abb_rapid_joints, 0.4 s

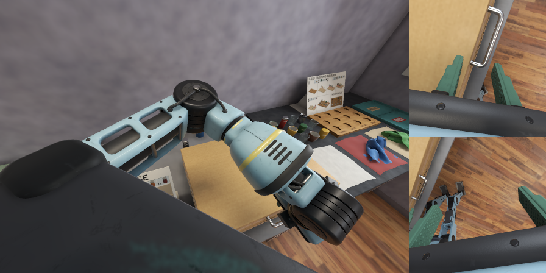R joints -15 127 26 94 124 -87 18, 409 -434 1237, 0 0 -100, 0 -100 0, 110. L joints 102 -7 -103 105 70 -81 76, 320 -122 1009, 35 -7 -93, -62 -77 -17, 42. Torso joints 517. Base. Head 26 43. Camera 86 36 1447, 66 32 -68, 43 -90 0
T_ROB_R: MoveAbsJ [-14.7,127.3,26.1,93.7,124.1,-87.0,18.5], vmax, fine, tool0;
T_ROB_R: g_MoveTo 110.0;
T_ROB_L: MoveAbsJ [101.9,-7.3,-102.7,105.3,69.8,-80.8,75.9], vmax, fine, tool0;
T_ROB_L: g_MoveTo 41.8;
Set_torso [517.0];
Set_base [0.0,0.0,0.0];
Set_head [25.7,43.1];

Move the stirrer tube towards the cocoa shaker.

T_ROB_R: MoveAbsJ [-15.0,127.4,26.1,93.7,124.1,-86.9,18.5], vmax, fine, tool0;
T_ROB_L: MoveAbsJ [103.6,5.7,-99.8,114.2,72.5,-83.5,85.9], vmax, fine, tool0;
T_ROB_L: g_MoveTo 52.7;
Set_base [0.2,0.0,0.0];
